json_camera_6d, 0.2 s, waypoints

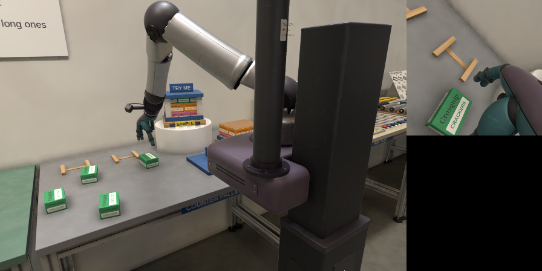R -248 21 1107, 8 95 31, -62 -20 76, 96, tips 15 -12 123, 24 106 124, 7 106 125, -10 40 66, -21 39 60. Base. Camera 1275, -3 -96 -29
{"arm": {"position": [-0.248, 0.021, 1.107], "rotation": [-0.781, 0.250, -0.573, -0.620, -0.195, 0.760], "gripper": 0.096, "thumb": [0.015, -0.012, 0.123], "index": [0.024, 0.106, 0.124], "middle": [0.007, 0.106, 0.125], "ring": [-0.010, 0.040, 0.066], "little": [-0.021, 0.039, 0.060]}, "base": [0.000, 0.000, 0.000]}

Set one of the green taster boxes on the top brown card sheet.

{"arm": {"position": [-0.252, 0.053, 1.131], "rotation": [-0.821, 0.188, -0.539, -0.569, -0.215, 0.793], "gripper": 0.096, "thumb": [0.015, -0.012, 0.122], "index": [0.023, 0.106, 0.125], "middle": [0.007, 0.106, 0.125], "ring": [-0.010, 0.040, 0.066], "little": [-0.021, 0.039, 0.060]}, "base": [0.000, 0.000, 0.000]}
